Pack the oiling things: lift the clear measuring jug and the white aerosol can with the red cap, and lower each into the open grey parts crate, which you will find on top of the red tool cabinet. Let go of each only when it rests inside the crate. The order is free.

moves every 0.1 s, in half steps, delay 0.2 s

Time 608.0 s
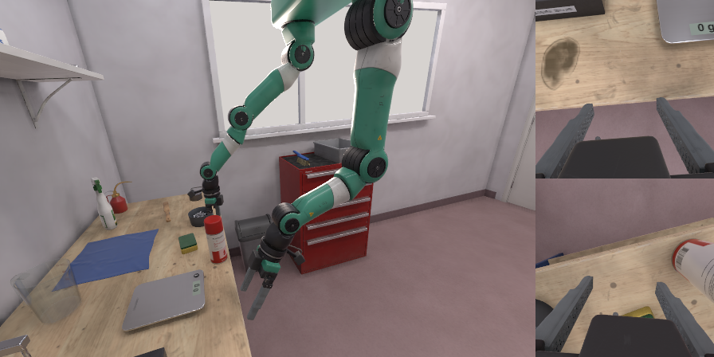C520 R434627458499600499495499400080e470516466 L474626360454588486472500596080e554543384

hold
R498502501500504500500 L503494495501498502500
R494504500498510501500 L509484487499494502500
R492504502499520502500e532536510 L523464469498486507500
R491504505497530503500e526530512 L535440451497478511500
R491504505497538503500e513514509 L547420434494470516500
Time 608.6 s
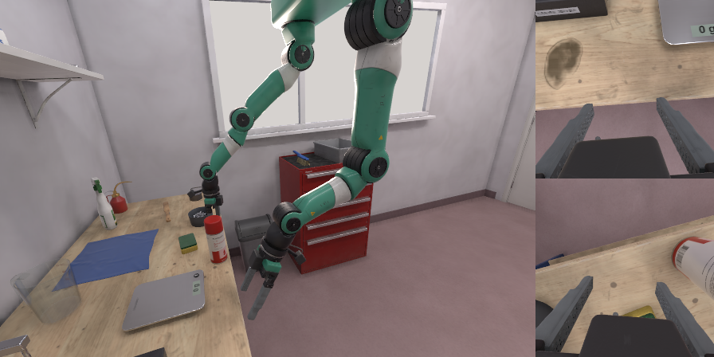C520 R434628458499600499492499400080e471518467 L475625359453587485470500596080e555543384

R490506503495544503500e511512510 L556406421492466517500
R488506501493548506500e510512508 L560398414491462519500
R489506499493548506500e514514507 L563396411488462518500
R491506496494550508500e527522507 L562396413488462518500
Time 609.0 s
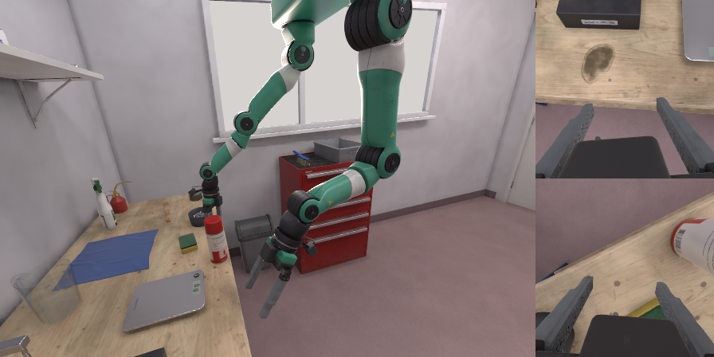C520 R432628458497600497471496404080e474522468 L482612349450583475456500590080e564543388

R492506492492548508500e535530505 L560400414486462516500
R495506491492548508500e543536507 L556408421488466516500
R497506488490548509500 L550422433489470511500
R497504488490548511500 L538440448490476509500
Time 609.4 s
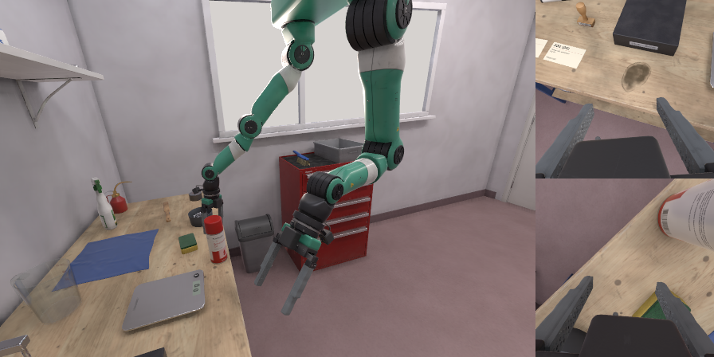C520 R431629458492600495446491416080e478525470 L492596335449576460438500579080e571540396

R497502488490548511500 L527456462493484506500
R497498490489548513500 L517474477495490503500
R498496492489546513500 L509486487
R500494492487546514500
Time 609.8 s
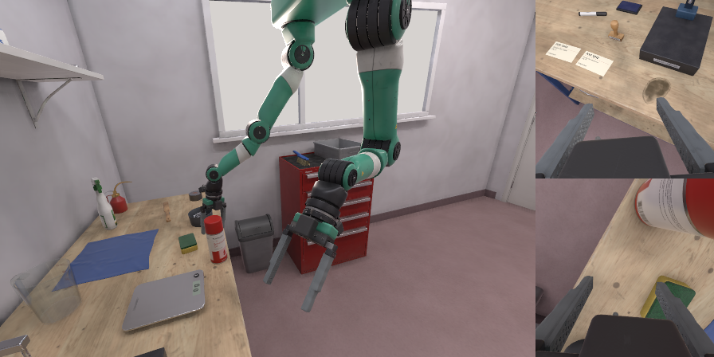C520 R430630456485599493426484435080e485531471 L498586327451571450429500570080e571539401

R500492492487546514500
R502488491485546514500
R506484490483544515500
R511480487481544513500
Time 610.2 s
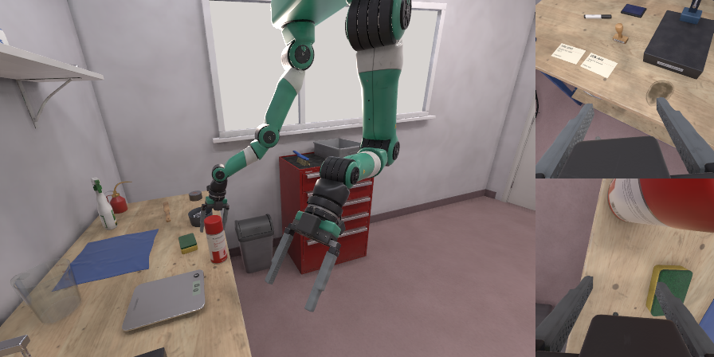C520 R430629454475596491413474458080e494536472 L499585326451571449428500569080e571539401

R516476481478544512500
R520474480476542511500
R522470480476542511500
R524468481473542509500
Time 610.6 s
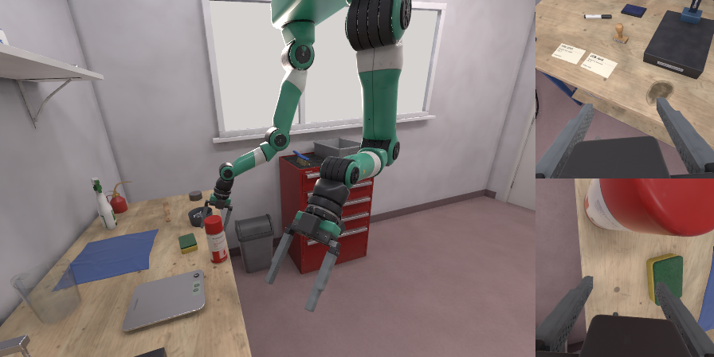C520 R432625452466593489408464484080e504540473 L499585326451571449428500569080e571539401

R528464480473542507500
R528462482470540506500
R530458482470540506500
R531456484470540504500
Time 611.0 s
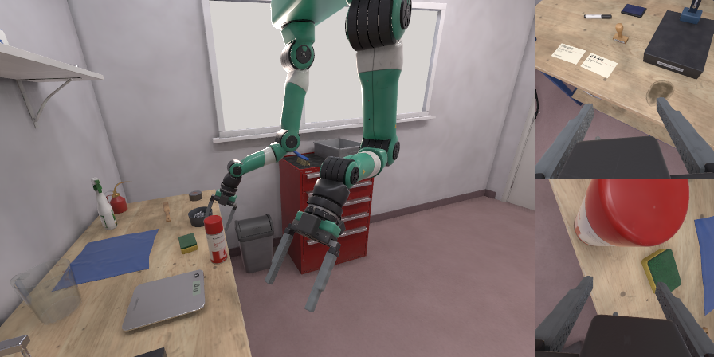C520 R436620449458589484409459511080e514542476 L499585326451571449428500569080e571539401

R531454484470540504500
R531452484468538502500
R530448482467536501500
R530444482465534501500
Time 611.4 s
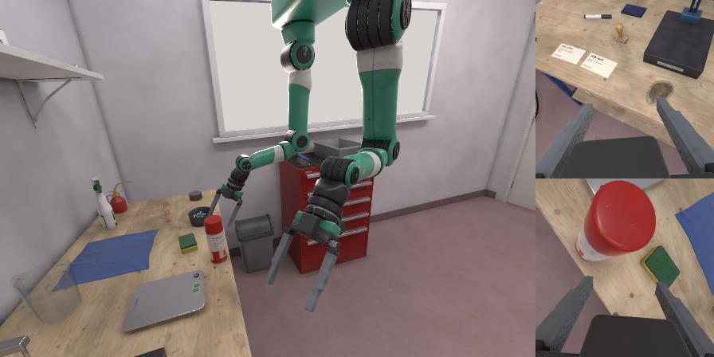C520 R441613446452585480416461538080e524543479 L499585326451571449428500569080e571539401

R530442480463534500500
R532438479463534500500
R530436480461532500500
R530432480461530500500
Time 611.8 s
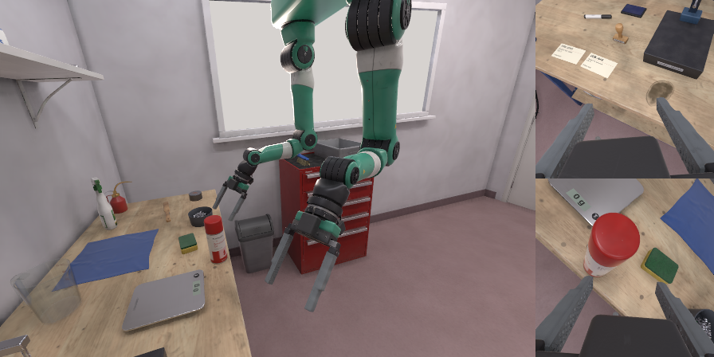C520 R446604443447581474426471561080e533543482 L499585326451571449428500569080e571539401

R528430480460528498500
R526434481464526497500
R523440484468522498500
R517452487475516498500
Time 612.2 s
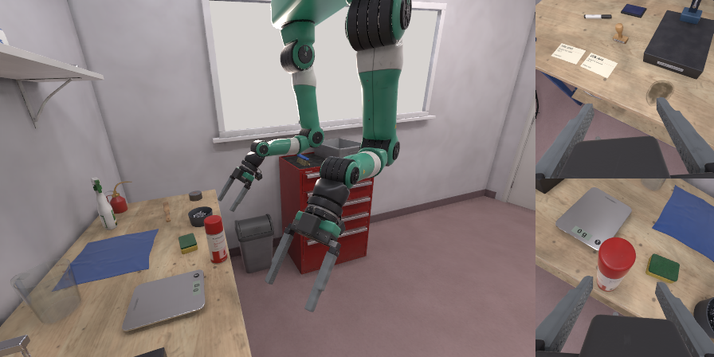C520 R451592440442574467438487578080e541542486 L499585326451571449428500569080e571539401

R512464493481512499500
R507478494
hold
R501496498498500501500
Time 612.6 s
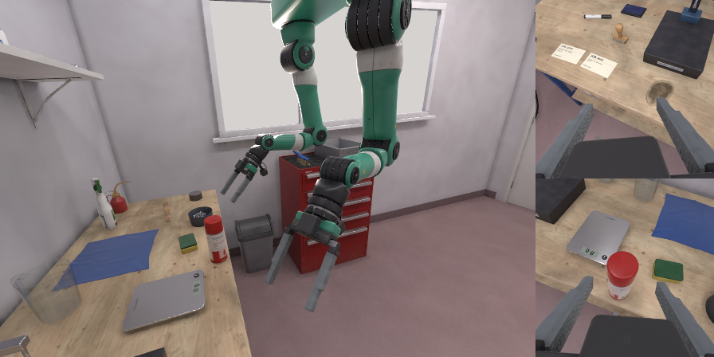C520 R454585438440570462446499584080e545540489 L499585326451571449428500569080e571539401

hold
hold
hold
R500502500
R500510500e502510499 L500510500e500510500
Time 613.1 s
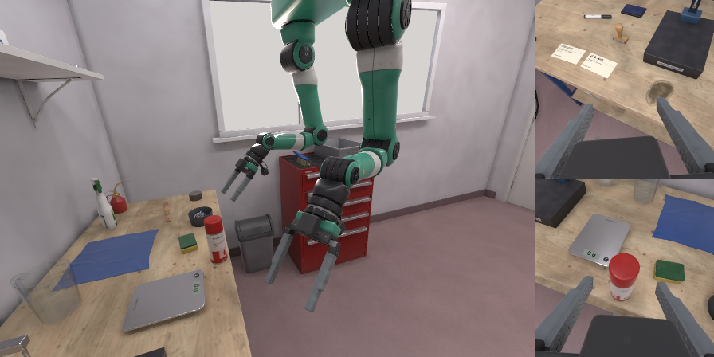C520 R454584438439570462446500584080e546540489 L499585326451571449428500569080e571539401

R500524500e502524499 L500524500e500524500
R500542500e500540500 L500542500e500540500
R500558500e500550500 L500558500e500550500
R500566500e500554500 L500566500e500554500
R500562500e500554500 L500564500e500556500
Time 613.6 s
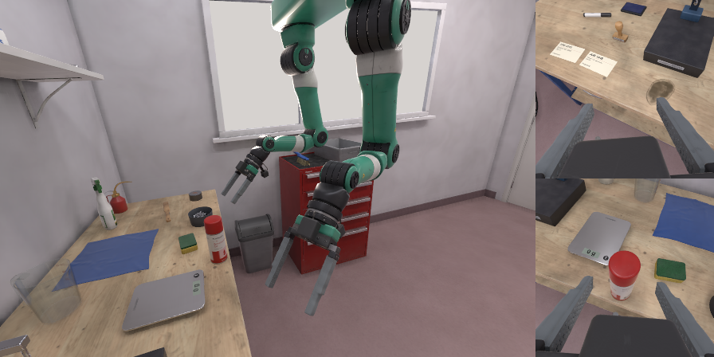C520 R454587438439570462446500584080e546543489 L499588326451571449428500569080e571542401

R500556500e500554500 L500556500e500554500
R500554500e500554500 L500554500e500554500
R500552500e500554500 L500552500e500554500
R500554500e500554500 L500554500e500554500
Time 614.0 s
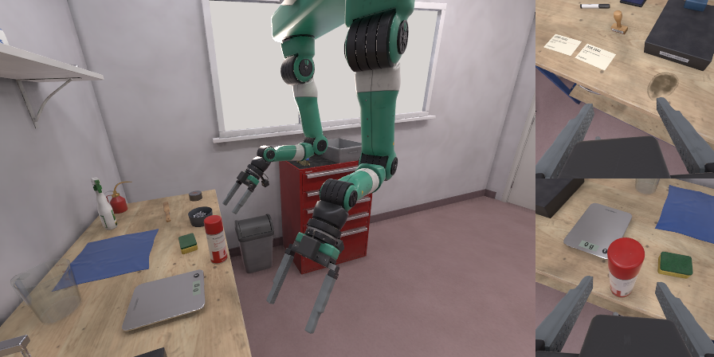C520 R454597438439570462446500584080e546552489 L499598326451571449428500569080e571551401

R500552500e500554500 L500552500e500554500
R500550500e500554500 L500550500e500554500
R500540500e500554500 L500540500e500554500
R500526500
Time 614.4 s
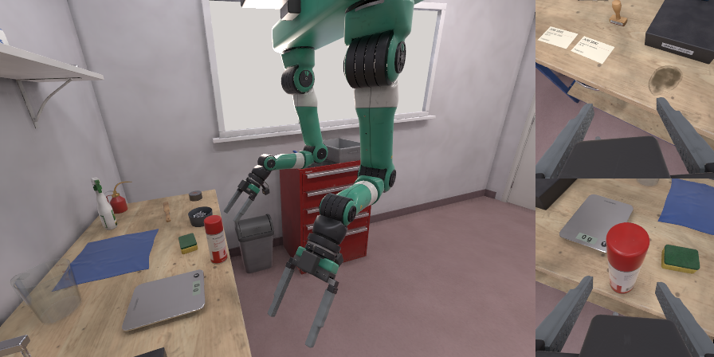C520 R454606438439570462446500584080e546561489 L499607326451571449428500569080e571560401

hold
R500502500
hold
hold
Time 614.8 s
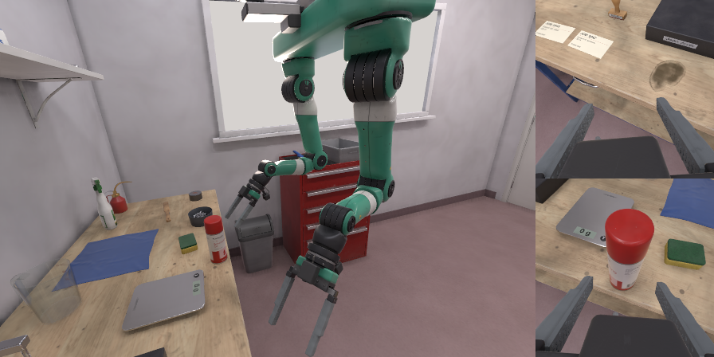C520 R454611438439570462446500584080e546567489 L499612326451571449428500569080e571566401

R493506496
R483514490
R468526480501500498500
R455534473503500495500
R448538466504500493500
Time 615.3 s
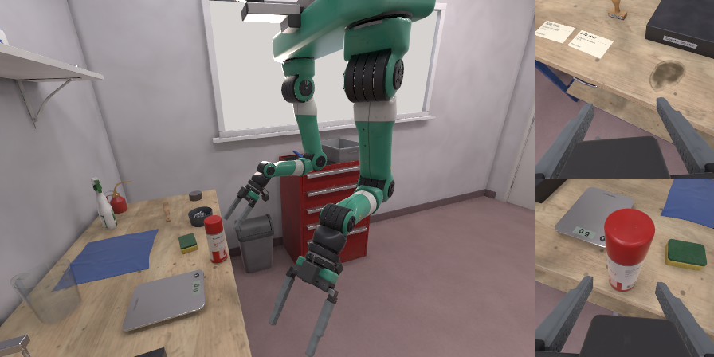C520 R453612437439570462446500584080e545568489 L499612326451571449428500569080e571566401

R446540467504500493500
R450536468504500493500
R455534473
R463526477503500495500
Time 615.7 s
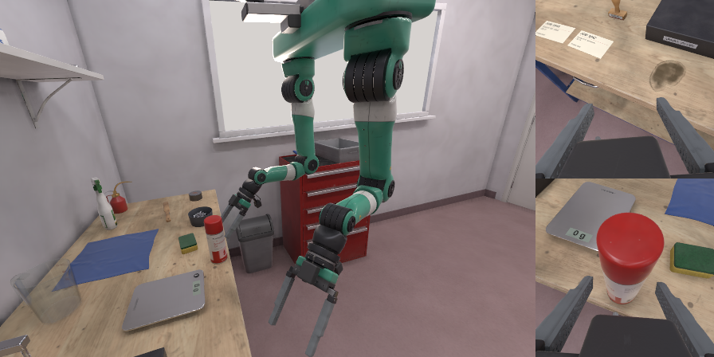C520 R444619432442573463446500584080e535570484 L499612326451571449428500569080e571566401

R470522481
R480514487
R490510492501500498500
R495504497
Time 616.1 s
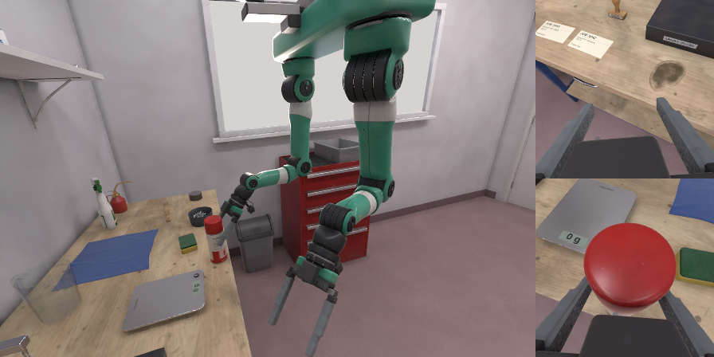C520 R438623428444575464446500584080e527570480 L499612326451571449428500569080e571566401

hold
hold
R500500500500500500471
R499502498
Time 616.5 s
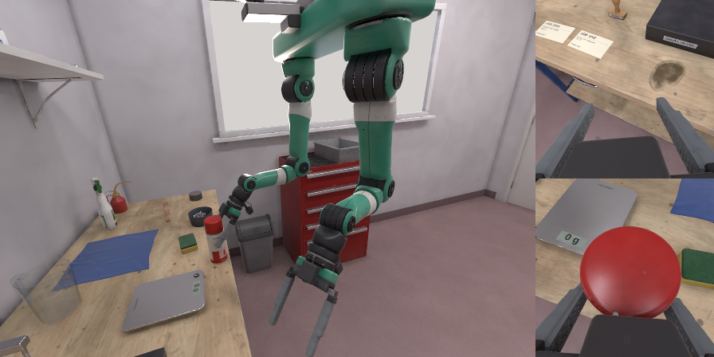C520 R437624427444575465446500584080e525570479 L499612326451571449428500569080e571566401

R498502499
hold
hold
R500500500
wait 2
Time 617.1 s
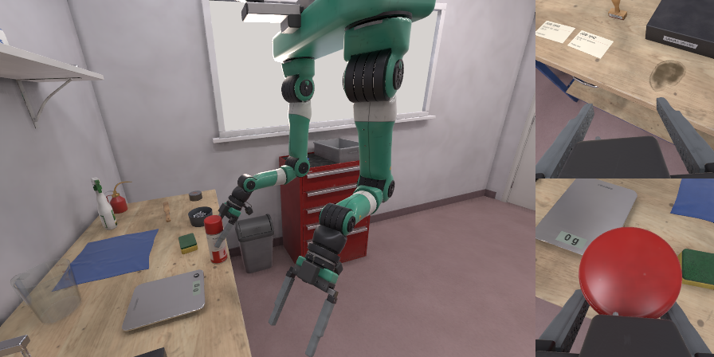C520 R437624427444575464446500584066e524570478 L499612326451571449428500569080e571566401

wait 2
R502486499499500502500
R498470499497500505500
R480442493494500510500
R454426490491500515500
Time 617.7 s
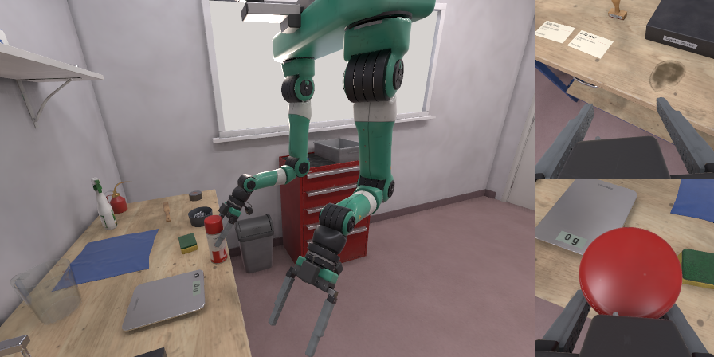C520 R437623427444575464446500584065e524570478 L499612326451571449428500569080e571566401

R419420484490500517500
R393428481491500515500
R375442482492500510500
R369450481496498507500
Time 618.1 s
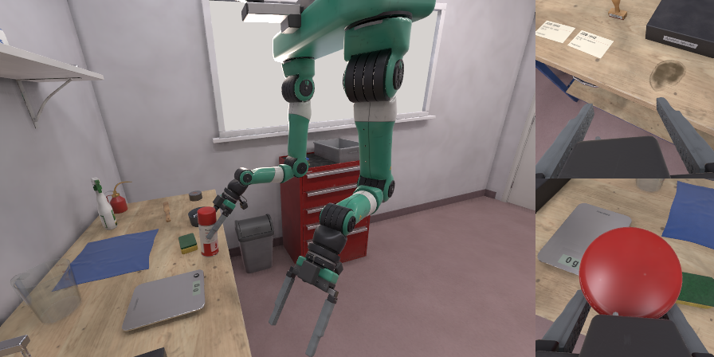C520 R429613425439569461446500584065e523570478 L499612326451571449428500569080e571566401

R372456485
R379460487
R396464489
R413468492502498499500
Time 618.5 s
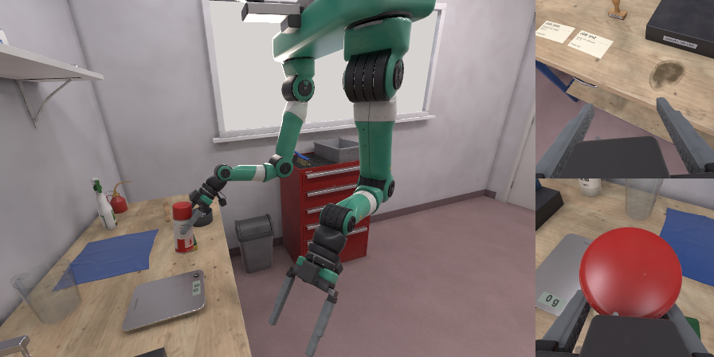C520 R409605422437566459445500584065e506567471 L499612326451571449428500569080e571566401

R437474496
R458482497
R479490497499500498500
hold
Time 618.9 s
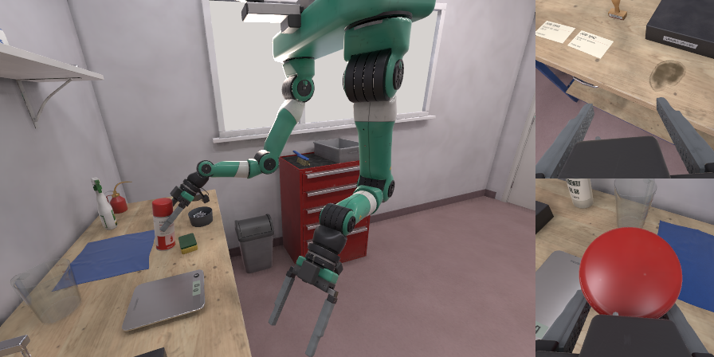C520 R395600421437566459445500583065e491561467 L499612326451571449428500569080e571566401

hold
R498498501
hold
hold
B501500498
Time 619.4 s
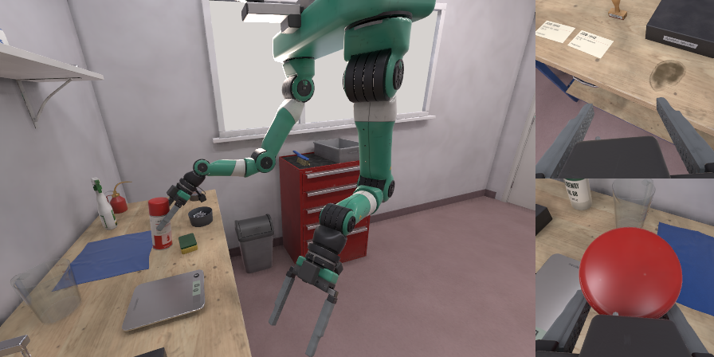C520 R393599420438566459445500583065e488559466 L499612326451571449428500569080e571566401

B503500491
B505499482
B508498471
B512498461
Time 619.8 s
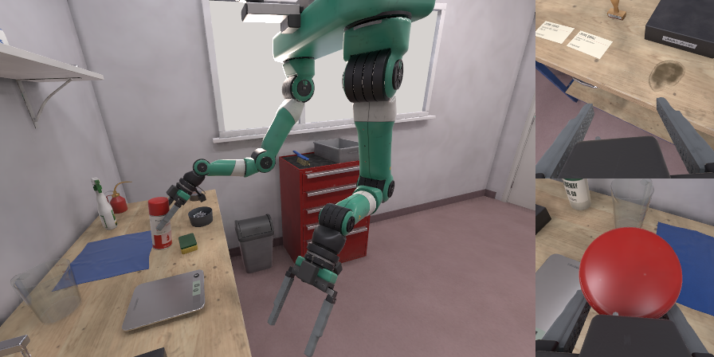C520 R392599422437566459445500584065e488559467 L498612326451571449428500570080e571566401

B515498452
B517497444
B519496436
B521496430
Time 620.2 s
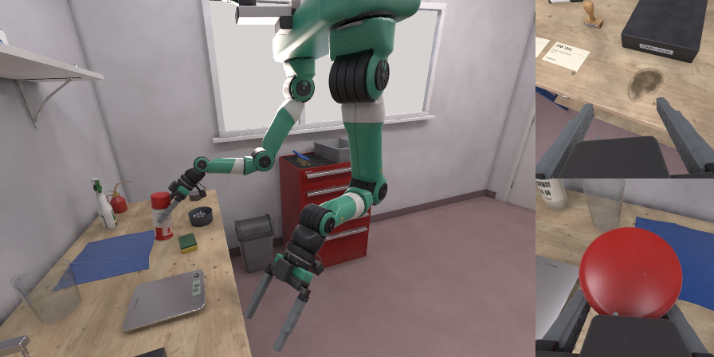C520 R387599437434566466454500589065e488559471 L483612330446571454436500577080e563566398

L498500501 B522496425
B523495420
B525495417
B526495415
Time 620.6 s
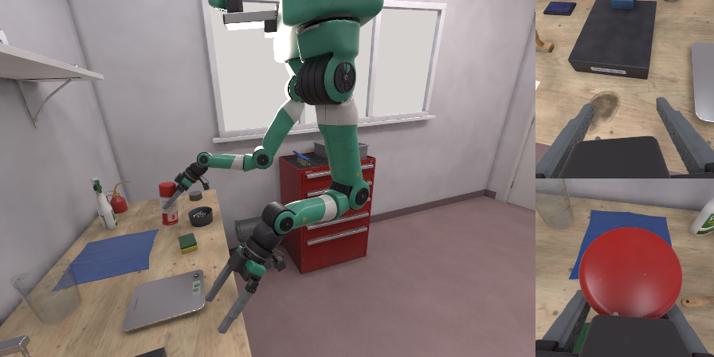C520 R383599466428566479473500596065e488559480 L455612343438571466452500588080e547566393

B526495415
B525494415
B524495417
B523495421
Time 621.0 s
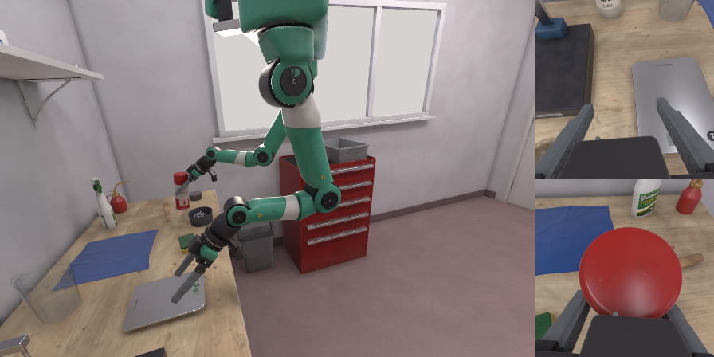C520 R385599502425566497496500600065e491559491 L426612366432571482475500597080e527566392

B522496425
B521496430
B519496437
B517497445
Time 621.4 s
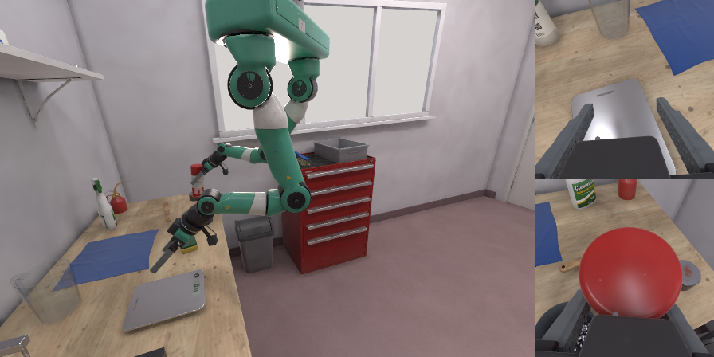C520 R395599535427566514519500598065e496559501 L404612393429571498497500600080e509566396

B514498453
B511498462
B508498472
B506499482
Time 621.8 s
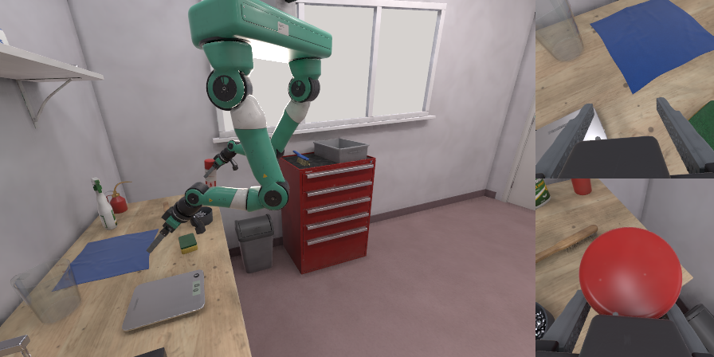C520 R407599557430566526535500594065e500559507 L392612416430571509514500599080e496566401

B503500491
hold
hold
hold
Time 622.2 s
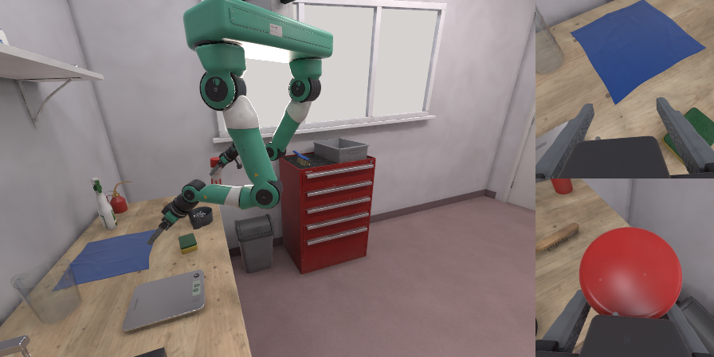C520 R412599565432566530541500591065e502559509 L389612424430571514520500598080e492566404

R500498500
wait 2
L491498490500498500500
L480494478501494502500
L458488457503486503500
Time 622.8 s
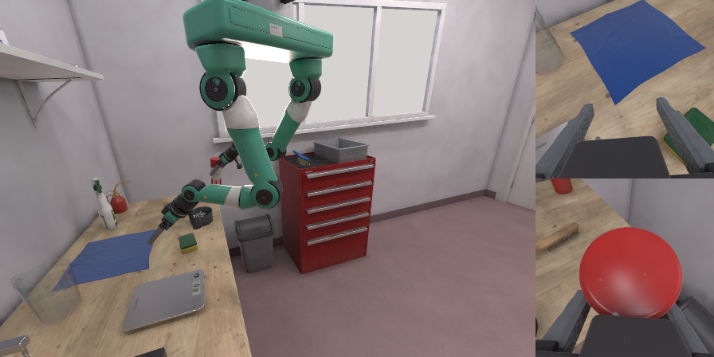C520 R412599565432566530541500591065e502559508 L389612424431571514520500598080e492566404

L438482440504480507500
L421478422505476509500
L411474408503472510500
L407472401503470510500
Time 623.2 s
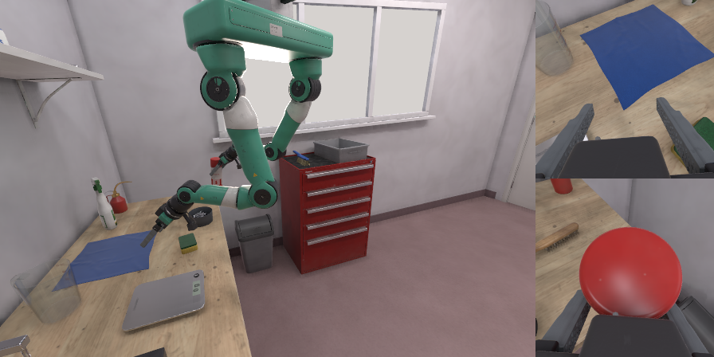C520 R413599565432566530541500591065e502559508 L384611419429569511514499599080e489568407

L405470399503468512500
L405468399501468510500
L405466399501468510500
L405464399500466508500
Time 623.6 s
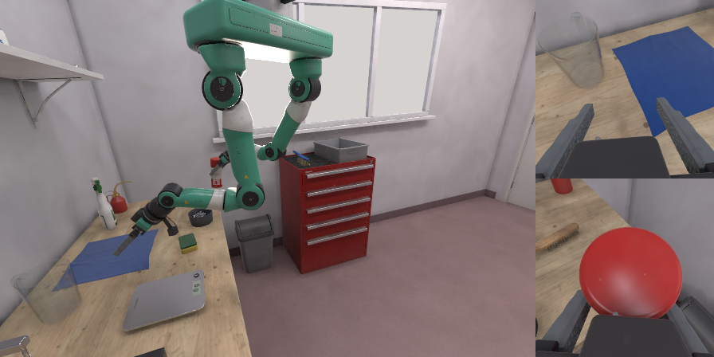C520 R412599565432566530541500591065e502559508 L369607403424565501499497600080e477570409

L407466401500466508500
L409470406502468506500
L413478414501470502500
L425490427501476498500
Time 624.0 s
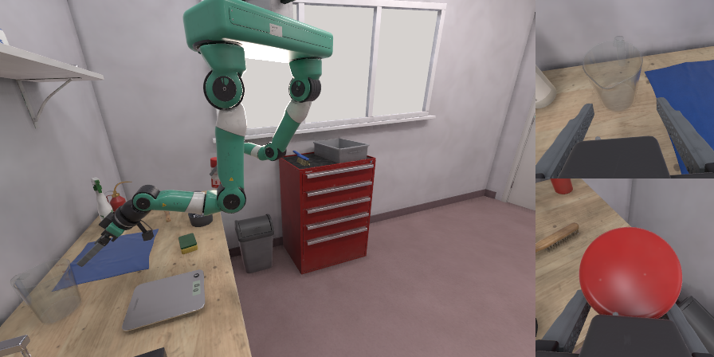C520 R413599565432566530541500591065e502559508 L354601387422561487481496598080e462570407

L438502444503482495500
L455512464504488493500
L470516479
L483512492503496495500
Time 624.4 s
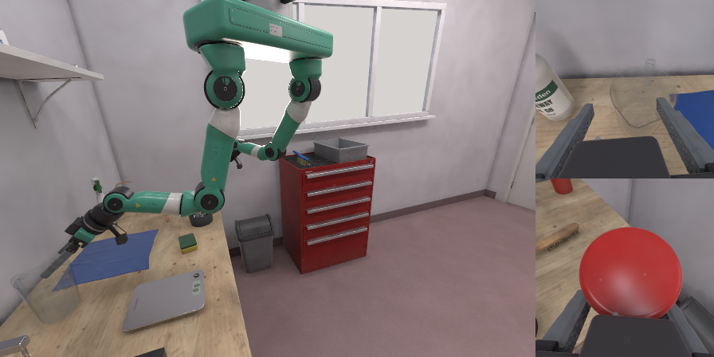C520 R412599565432566530541500591065e502559508 L341599374424561477467495594080e447567403

hold
hold
hold
L493510498499502498470
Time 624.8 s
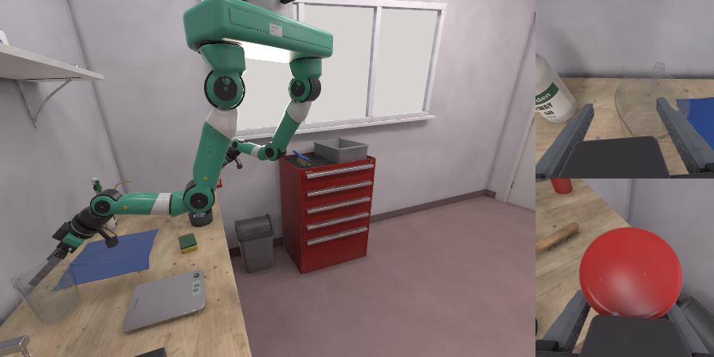C520 R412599565432566530541500591065e502559508 L338601371427564476464494593080e441565402

L486520493501502496500
L474538486502500493500
L466550482504500491500
L461562479504500491500
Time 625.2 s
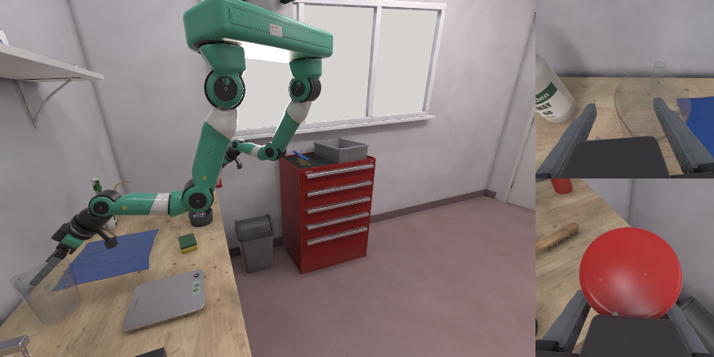C520 R413599565432566530541500591065e502559508 L337603371428565476465495593066e440565401

L461562479504500491500
L464556483504500491500
L469546485504500491500
L476536488
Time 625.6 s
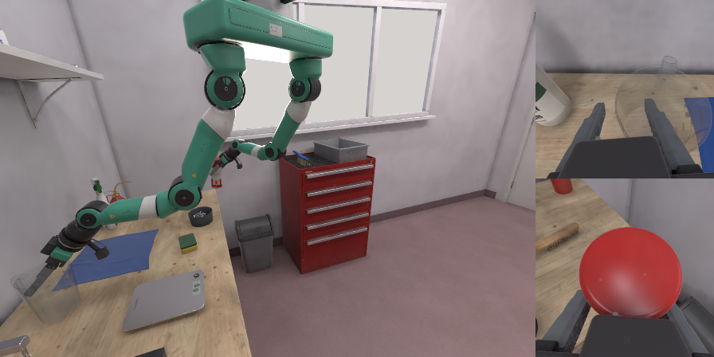C520 R412599565432566530541500591065e502559508 L331611368431569478464494593050e432561398

L483526490501500496500
L490518494501500498500
L495510497501500498460
L498506499501500498460
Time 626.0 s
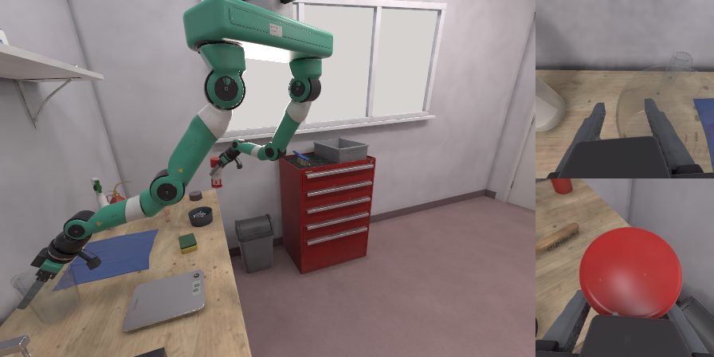C520 R412599565432566530541500591065e502559508 L326618366433572479464494593050e423554395

L498502499499500498460
L498502501500500500460
L498500501500500500470
hold
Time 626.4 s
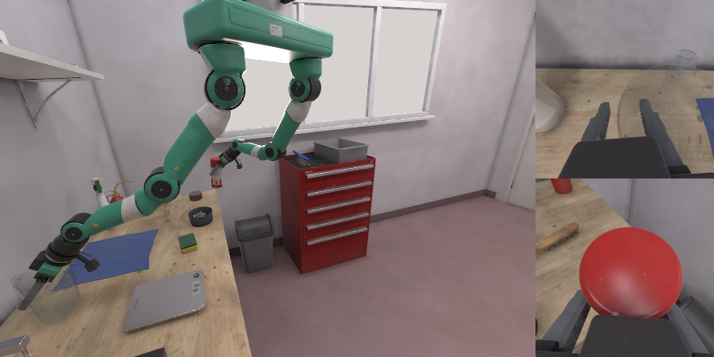C520 R412599565432566530541500591065e502559508 L326620365434572479464494593030e421552394

hold
hold
hold
hold
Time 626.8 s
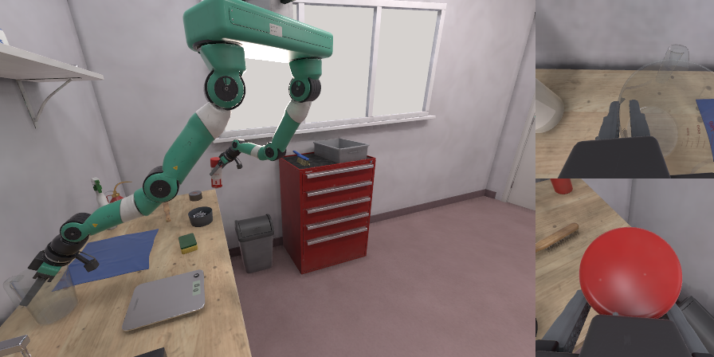C520 R412599565432566530541500591065e502559508 L325620365434572479464494593011e420552394

R500494500 L502498501
R500484500e500486500 L502488501e502488501
R500468500e500470500 L501470502e500470500
R498450501e500452500 L496448501e500454500
R498436501e500446500 L496434499e504450501
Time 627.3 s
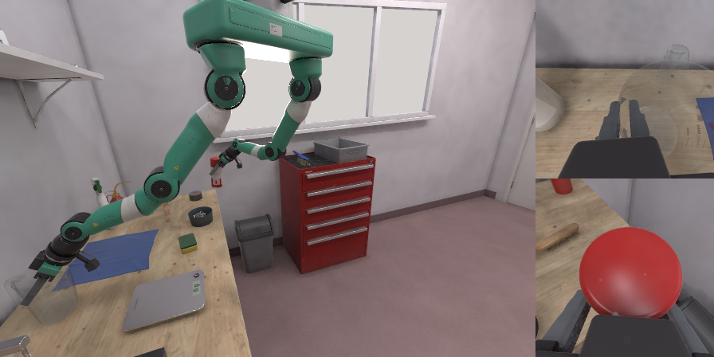C520 R413598565432567530541500591065e502559508 L326619365435573479464495593011e421552394

R500434500e500444500 L500432500e506452500
R501436502e500444500 L500438500e504448501
R500440500e500444500 L500438500e504446501
R500442500e500444500 L498442501e500444500
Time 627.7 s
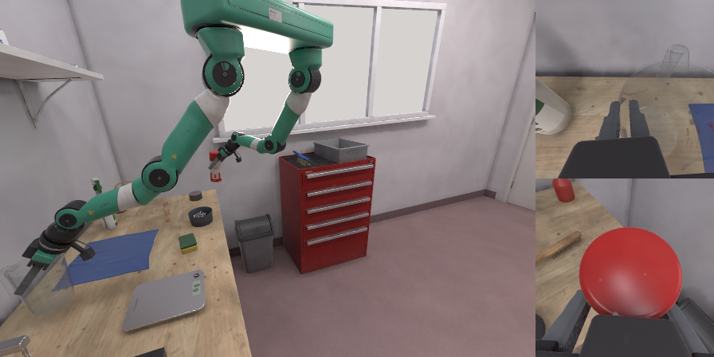C520 R412588565432567530541500591065e502551508 L326609365435573479464495593011e421545395

R500442500e500444500 L498442501e500446500
R500444500e500446500 L500446500e500446500
R500446500e500446500 L500446500e500446500
R500446500e500446500 L500448500e500444500
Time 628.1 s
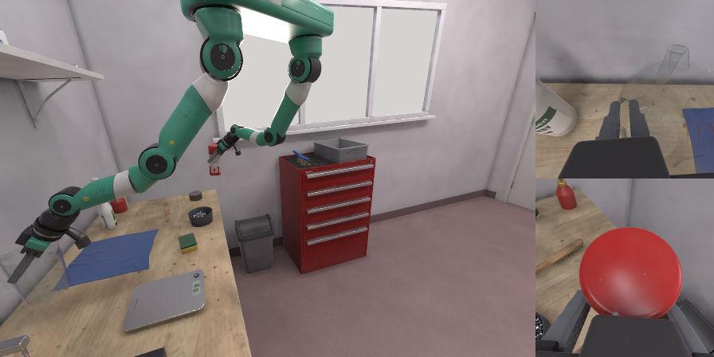C520 R412579565432566530541500591065e502542508 L326600365434573479464495593011e421536395

R500454500e500446500 L500454500e496442499
R500468500e500456500 L498468501e493450498
hold
hold
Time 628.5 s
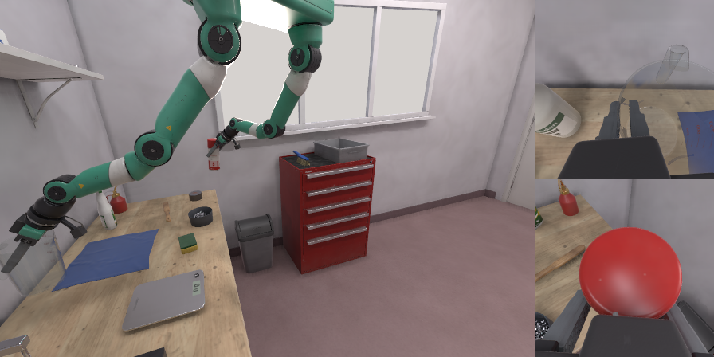C520 R412571565432566530541500591065e502533508 L326592365434573479464495593011e421527395

hold
hold
L504496515500504500500
L509494535500508500500
L519492570501514502500
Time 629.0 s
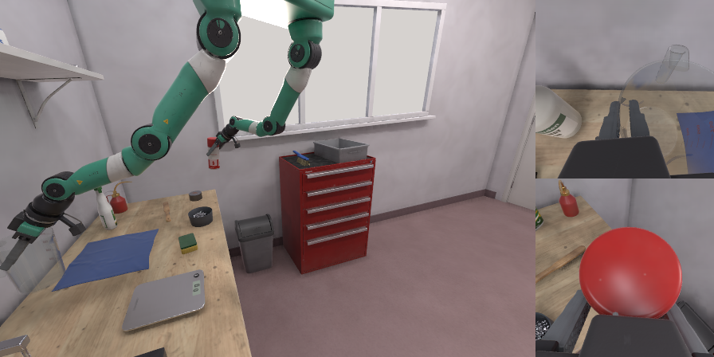C520 R413570565432567530541500591065e502530508 L326590365434572479464495593011e420523394

L527488600501522502500
L535486625501528502500
L540484641501530502500
L541484646501532502500
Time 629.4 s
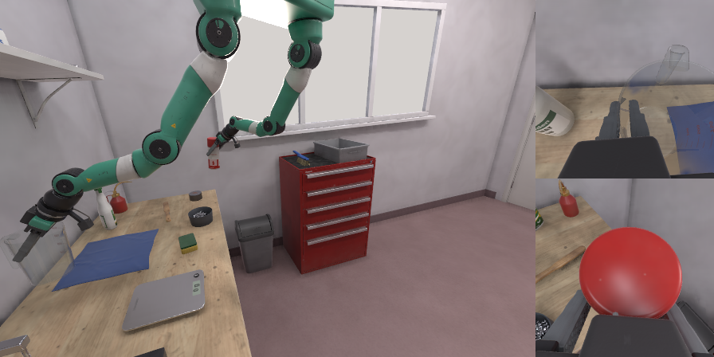C520 R412570565432566530541500591065e502530508 L328589374433572483470495595011e426528398

L542484650501532502500
L542482650502534501500
L543482652502534501500
L542482650503534503500
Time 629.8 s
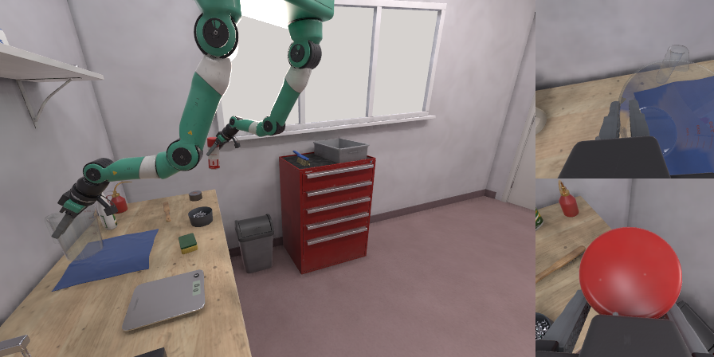C520 R413570565432566530541500591065e502530508 L334587397431572494487495599011e437535406

L543482652501534504500
L544482650501534504500
L543482652501534504500
L545484652503534503500
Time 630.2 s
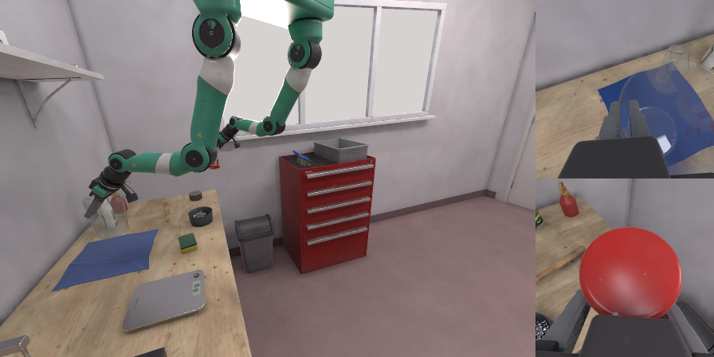C520 R412570565432566530541500591065e502530508 L341584421430571508505494600011e445537411

L543484652503534503500
L545482652503534503500
L545480652503534505500
L546478651503534505500
